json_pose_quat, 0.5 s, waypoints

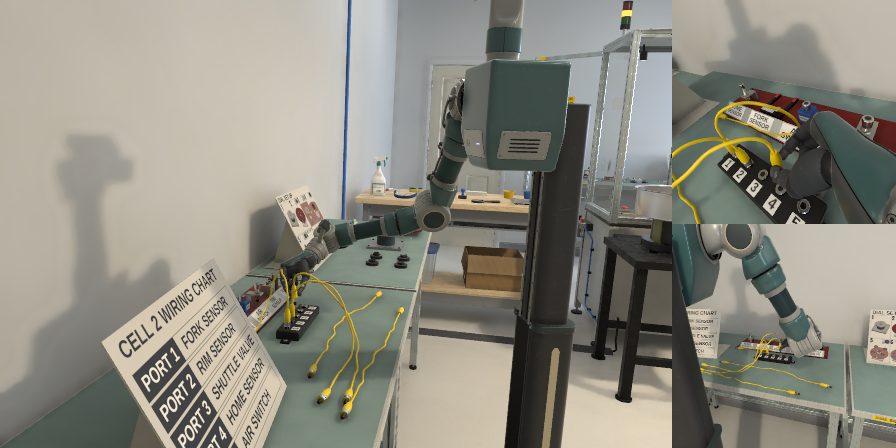R 498 -225 78, -7 76 -65, 100 9 0, 2, tips 17 36 124, 16 59 124, 7 46 63, -10 44 56, -22 42 51. Base. Camera 459 1193 535, -5 -98 -18, -100 4 3
{"arm": {"position": [0.498, -0.225, 0.078], "rotation": [0.308, -0.612, -0.671, -0.283], "gripper": 0.002, "thumb": [0.017, 0.036, 0.124], "index": [0.016, 0.059, 0.124], "middle": [0.007, 0.046, 0.063], "ring": [-0.010, 0.044, 0.056], "little": [-0.022, 0.042, 0.051]}, "base": [0.000, 0.000, 0.000]}

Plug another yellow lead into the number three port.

{"arm": {"position": [0.492, -0.196, 0.076], "rotation": [0.276, -0.610, -0.683, -0.292], "gripper": 0.000, "thumb": [0.019, 0.048, 0.119], "index": [0.018, 0.045, 0.119], "middle": [0.007, 0.045, 0.063]}}
